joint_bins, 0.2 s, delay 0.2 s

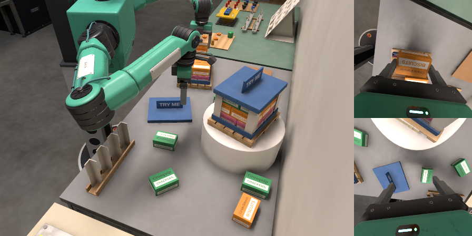R joints 105 78 -89 130 -78 100 -127, 408 -362 214, -1 0 -100, -1 -100 0, 106. L joints 97 46 -94 120 95 -88 -25, 484 170 146, 0 0 -100, 99 -16 0, 84. Torso joints 590. Base. Camera 414 -1156 778, -3 75 -66, 100 4 0

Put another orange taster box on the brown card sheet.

118 142 126 112 116 121 112 247 128 121 129 123 128 127 132 178 128 128 128 128
